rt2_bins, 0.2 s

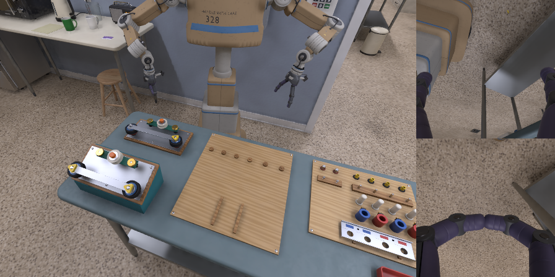R 215 -411 853, 1 -1 -100, 83 56 0, 0, tips 0 -8 130, 0 4 131. L 292 342 934, 9 -24 -97, 94 34 0, 126, tips 0 75 146, 0 -74 147. Base. Camera 1356 21 1653, -70 -6 -71, -8 100 0

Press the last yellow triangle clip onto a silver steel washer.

0 128 128 128 128 128 128 255 128 128 128 128 128 128 128 128 128 127 128 128 0 128 128 128 128 128 128 133 166 124
